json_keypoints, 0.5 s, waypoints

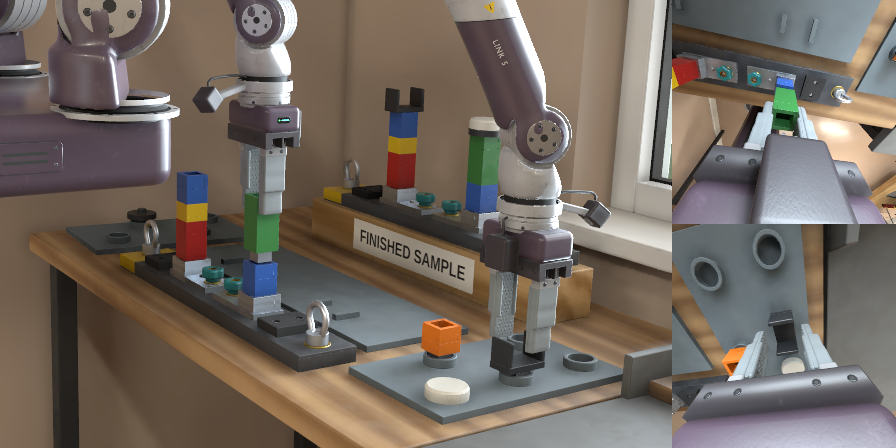R 447 -401 65, 0 0 -100, -1 -100 0, 48. L 302 -82 166, 0 0 -100, -1 -100 0, 32. Base. Camera -398 -1258 448, 56 80 -22, 83 -56 4
{"right": {"points": [447.8, -401.0, 184.9, 447.7, -367.2, 64.8, 447.2, -435.0, 64.9]}, "left": {"points": [301.8, -82.1, 286.1, 301.7, -108.1, 166.1, 302.1, -56.2, 166.1]}, "base": [0.0, 0.0, 0.000]}

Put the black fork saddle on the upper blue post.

{"right": {"points": [448.2, -401.5, 158.3, 447.8, -367.5, 38.4, 447.3, -435.2, 38.3]}, "left": {"points": [301.5, -81.9, 272.7, 301.6, -92.0, 152.7, 301.7, -72.0, 152.7]}, "base": [0.1, -0.1, 0.000]}
